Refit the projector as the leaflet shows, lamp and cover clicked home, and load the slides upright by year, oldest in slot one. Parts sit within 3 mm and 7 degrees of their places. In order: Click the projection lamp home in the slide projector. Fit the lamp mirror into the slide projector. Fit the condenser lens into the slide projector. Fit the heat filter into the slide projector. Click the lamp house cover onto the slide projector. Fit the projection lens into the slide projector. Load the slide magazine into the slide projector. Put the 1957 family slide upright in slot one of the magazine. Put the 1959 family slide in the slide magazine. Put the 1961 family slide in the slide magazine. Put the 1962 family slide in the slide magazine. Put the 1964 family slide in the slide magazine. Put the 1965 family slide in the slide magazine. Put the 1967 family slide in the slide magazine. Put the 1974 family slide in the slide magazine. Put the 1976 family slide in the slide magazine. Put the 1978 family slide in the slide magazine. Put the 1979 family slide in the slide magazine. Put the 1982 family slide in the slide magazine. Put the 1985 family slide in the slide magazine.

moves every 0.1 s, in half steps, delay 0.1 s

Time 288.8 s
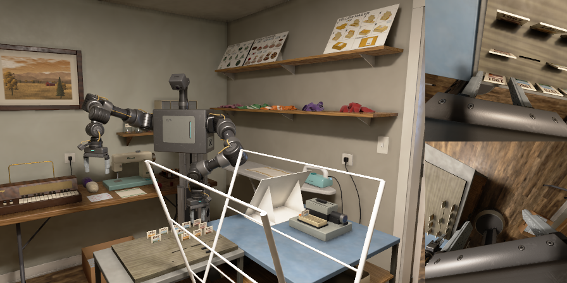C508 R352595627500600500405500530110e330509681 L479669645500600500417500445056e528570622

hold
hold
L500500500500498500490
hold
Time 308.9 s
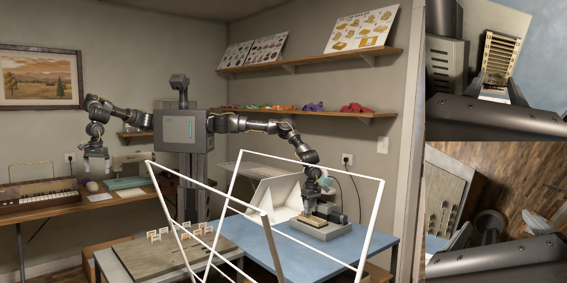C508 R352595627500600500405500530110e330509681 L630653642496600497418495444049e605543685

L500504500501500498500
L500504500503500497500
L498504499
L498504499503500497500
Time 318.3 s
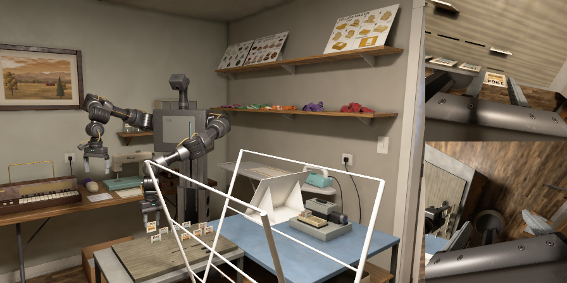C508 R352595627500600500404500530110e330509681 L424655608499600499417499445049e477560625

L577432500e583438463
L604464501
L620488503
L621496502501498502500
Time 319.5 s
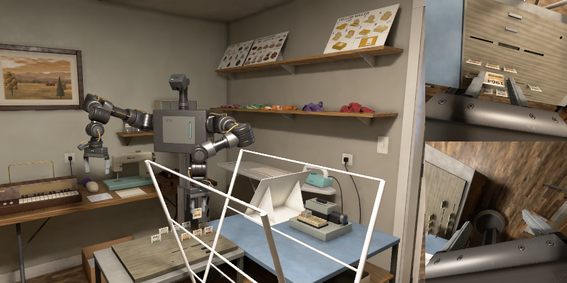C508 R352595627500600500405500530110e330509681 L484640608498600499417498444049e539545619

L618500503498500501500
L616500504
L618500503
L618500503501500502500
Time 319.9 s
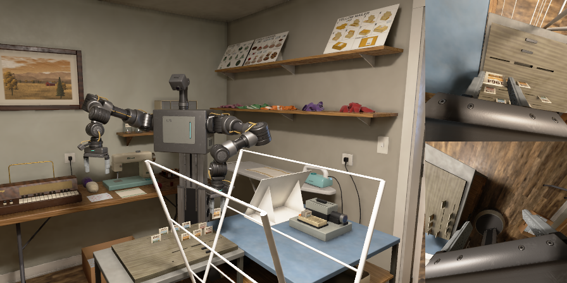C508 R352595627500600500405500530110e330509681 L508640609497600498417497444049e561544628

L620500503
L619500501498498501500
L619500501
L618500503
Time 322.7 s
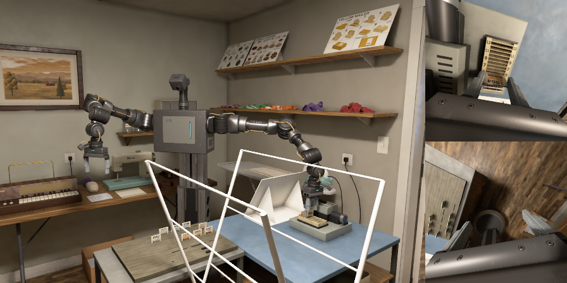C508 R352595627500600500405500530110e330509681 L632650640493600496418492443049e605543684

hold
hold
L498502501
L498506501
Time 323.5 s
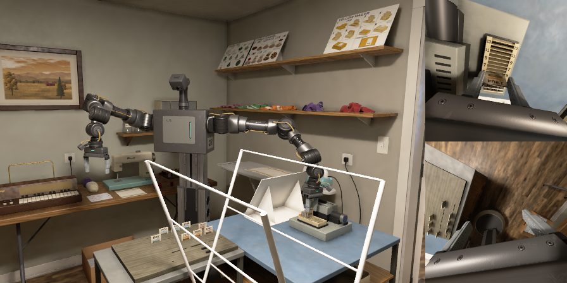C508 R352595627500600500405500530110e330509681 L631651641493600496418492443049e604543684

L500506500
L498506501501500498500
L498504501503500495500
L498504501
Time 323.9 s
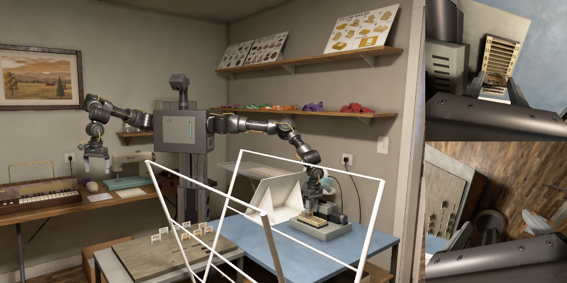C508 R352595627500600500405500530110e330509681 L631653641495600497418494443049e604544683

L498504499503500497500
L498504499
L498504499503500497500
L500504500
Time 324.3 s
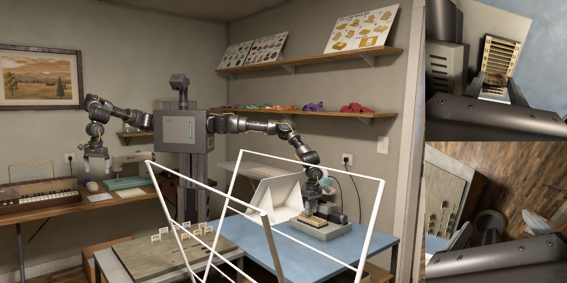C508 R352595627500600500405500530110e330509681 L631654641497600499418497443049e604544681

L498504501503500497500
L498504501501500498500
L498506501501500498500
L500510500
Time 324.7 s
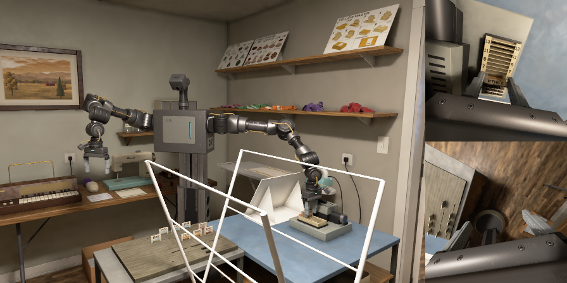C508 R352595627500600500405500530110e330509681 L631654641499600500418499443049e603544681

L500512500
L500512500
hold
L501502502
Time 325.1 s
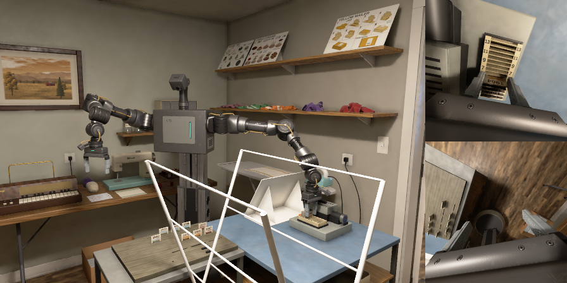C508 R352595627500600500405500530110e330509681 L631657640499600500418499443049e603545679

hold
hold
L498500501
L498500501500500500510
L498500501500500500507
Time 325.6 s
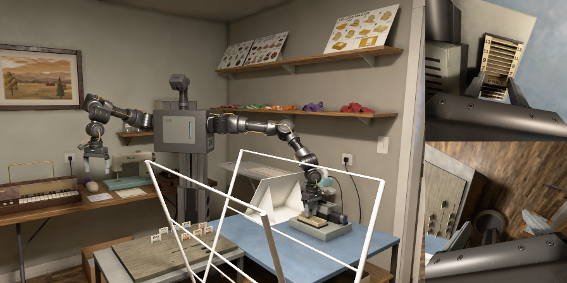C508 R352595627500600500405500530110e330509681 L631657641499600500418499443049e603545679

hold
L500500500
hold
hold
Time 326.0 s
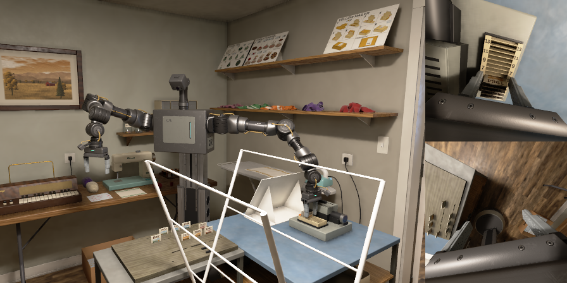C508 R352595627500600500405500530110e330509681 L631657641499600500418499443056e603545679

hold
hold
L500474500
L496452495
L474450468
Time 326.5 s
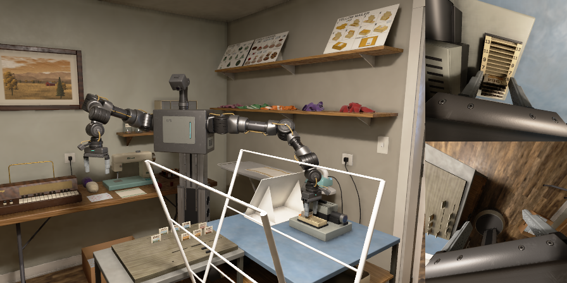C508 R352595627500600500405500530110e330509681 L631654640499600500418500443056e603545680

L448468436
L430484410
L426496403
L423500401
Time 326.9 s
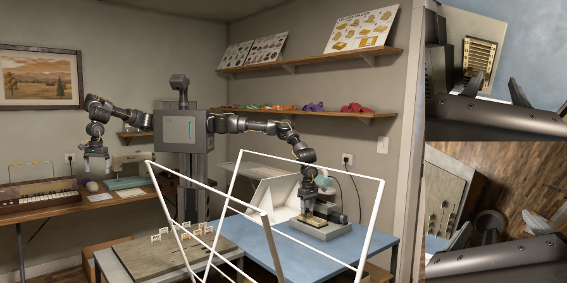C508 R352595627500600500405500530110e330509681 L619648625499600500418499443056e601544674

L419500407
L410498420500502500500
L401498431
L392498450
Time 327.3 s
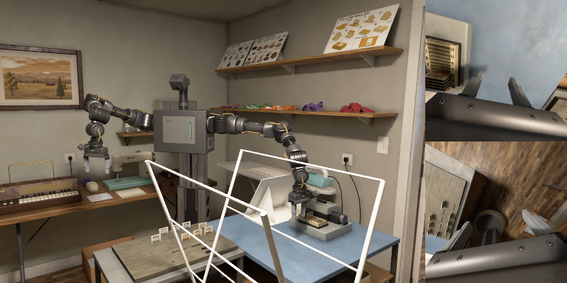C508 R352595627500600500404500530110e330509681 L601648609499600500417500444056e594546661

L382500468
L381500491
L379500506
L381498520500500500500
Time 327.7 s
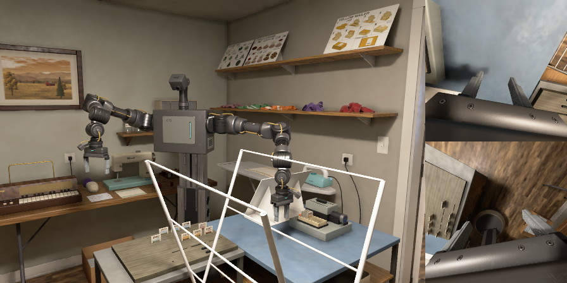C508 R352595627500600500404500530110e330509681 L578648606500600500417500444056e591547656

L381498528
L380500531e483500476
L380502531e473500464
L380500531
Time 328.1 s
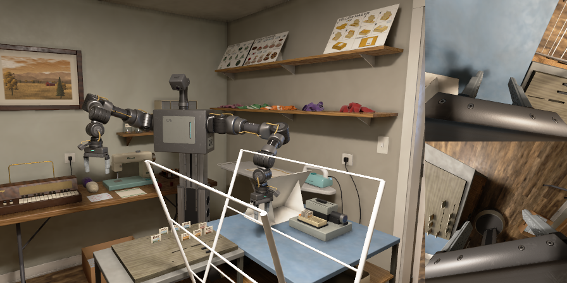C508 R352595627500600500405500530110e330509681 L557648611500600500417500444056e589547653

L382500530
L382500530
L380500531500502500500
L380500531
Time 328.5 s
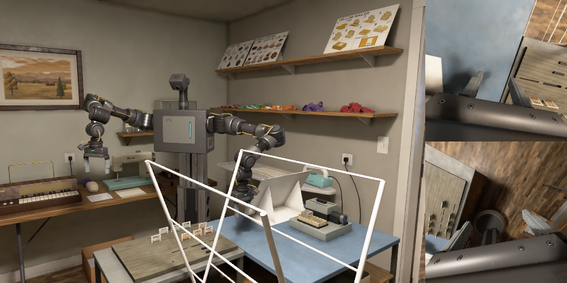C508 R352595627500600500405500530110e330509681 L530648618500600500417500444056e578550642

L380500531
L382500530e415514437
L380500531e402512437
L382498530
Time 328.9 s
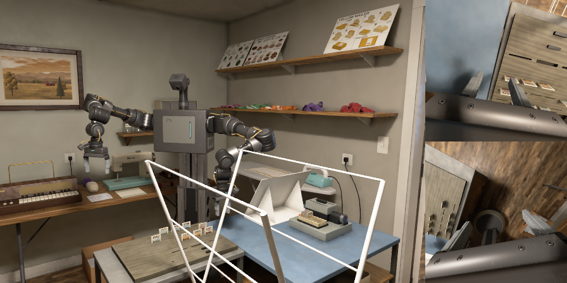C508 R352595627500600500405500530110e330509681 L507648624500600500417500444056e561553629

L380500531e384510444
L382500532e377498448
L382500530e371496456
L386504529e375508470
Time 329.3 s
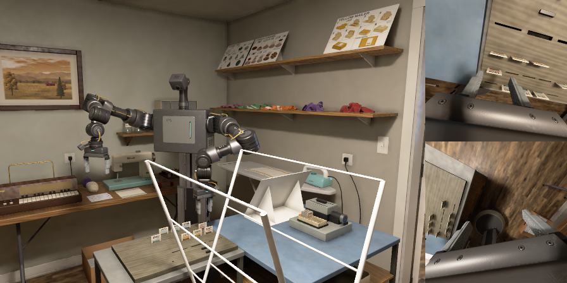C508 R352595627500600500405500530110e330509681 L483648631500600500417500444056e537554619

L394516529e377502478
L421536523e404516491
L448550513e435528500
L475552507
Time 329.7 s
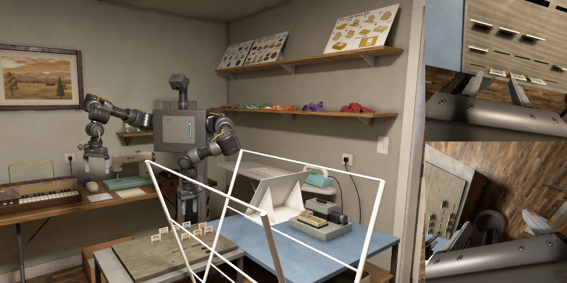C508 R352595627500600500405500530110e330509681 L467653635501600500417500444056e519555617

L490542501
L500524500
L500508500
hold
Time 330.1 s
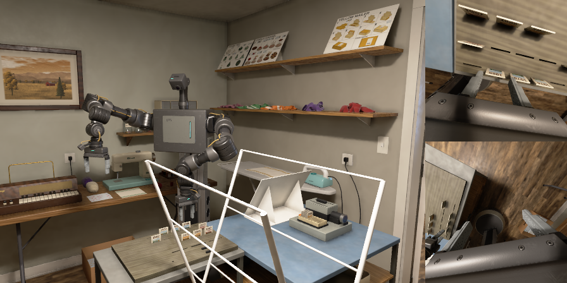C508 R353595627500600500404500530110e330509681 L465660636500600500417500444056e515561618

hold
hold
hold
L502520499
L502540499
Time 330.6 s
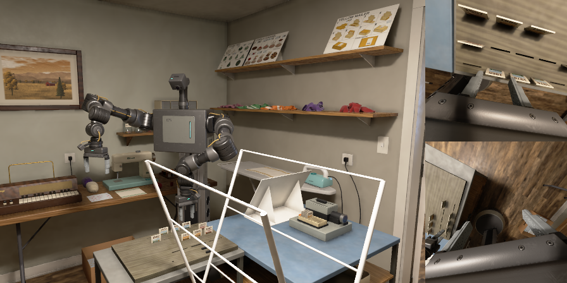C508 R352595627500600500405500530110e330509681 L465660636500600500417500444056e515562618

L502548501
L500538500
L500522500
hold
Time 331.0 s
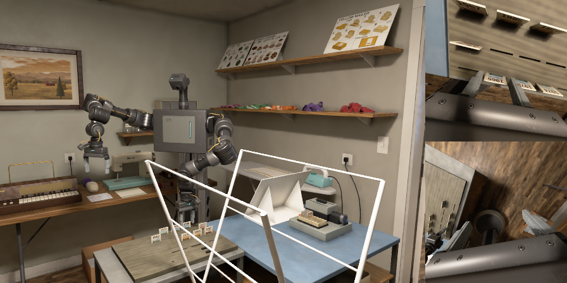C508 R352595627500600500405500530110e330509681 L465668635500600500417500444056e515567620

hold
L501500502
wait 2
L500500500500502500490
hold
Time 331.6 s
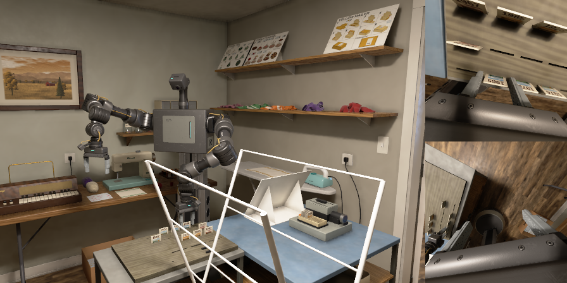C508 R352595627500600500405500530110e330509681 L465669636500600500417500445056e515568620

hold
hold
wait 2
L500476500500500500496
L500450500
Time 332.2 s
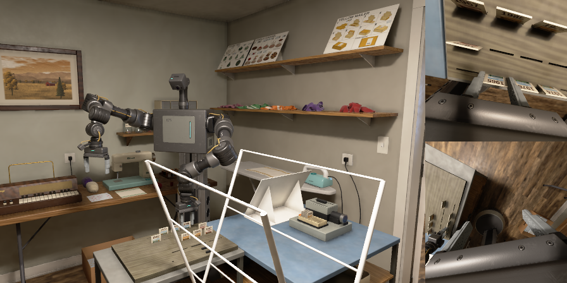C508 R352595627500600500405500530110e330509681 L465669636500600500416500445049e515567620

L500418500
L504402501e503424482
L519392494e521418486
L541402490e543422492
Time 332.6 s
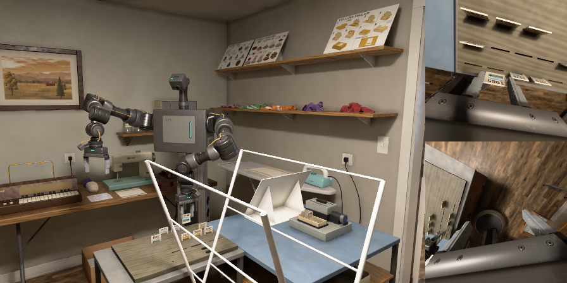C508 R352595627500600500405500530110e330509681 L465652635500600499416499445049e517554616

L572430481
L597466476500498500500
L612488471
L614498471
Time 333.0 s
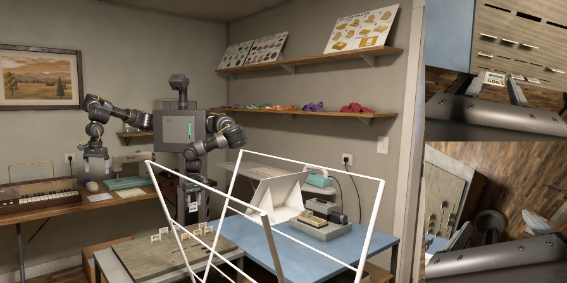C508 R352595627500600500405500530110e330509681 L477641632500600499417499445049e531546617

L614500469501500502500
L612500469e620490553
L612498469498500501500e610488557
L612500471e601488560
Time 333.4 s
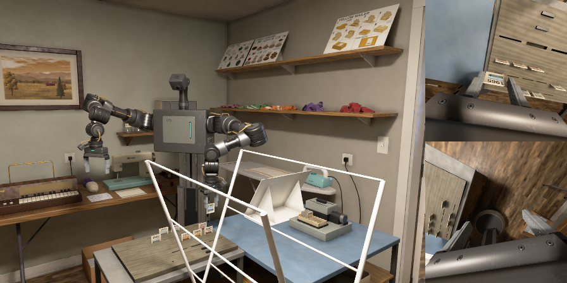C508 R352595627500600500404500530110e330509681 L500640626499600500417499444049e556545625

L614500471498500501500e596488566
L614500471e587492569
L612498469e575490566
L614500471498498501500
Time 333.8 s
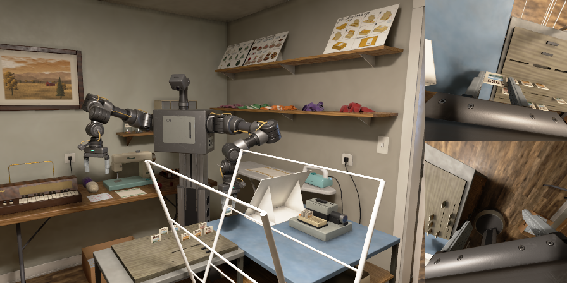C508 R352595627500600500404500530110e330509681 L522640620498600499417498445049e575543638

L612500469
L614500471
L614500471498500501500
L613500473
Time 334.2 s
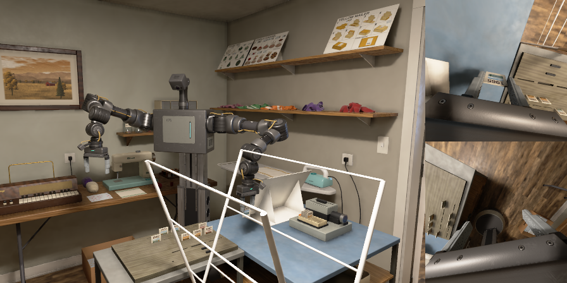C508 R352595627500600500405500530110e330509681 L548640613497600498417497444049e589542653

L615500479
L615500487
L616500499498500501500
L615498508
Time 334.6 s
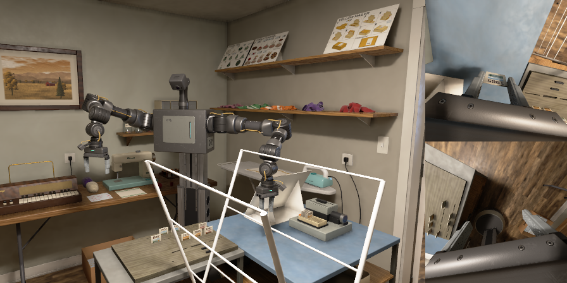C508 R352595627500600500405500530110e330509681 L571640609496600498417496444049e594542661

L614498521
L611500530
L608500543498498501500
L605500553
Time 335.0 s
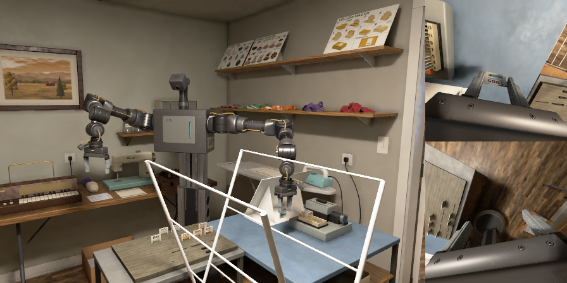C508 R352595627500600500404500530110e330509681 L591640612496600497417495444049e598542668

L599500561
L596500566501500502500
L595498570
L593500571
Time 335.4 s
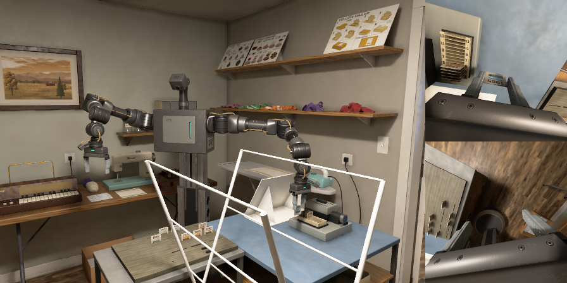C508 R352595627500600500405500530110e330509681 L614640625494600496418493444049e603542681

L586502565498500501500e509508539
L575506557
L553522539
L531540526
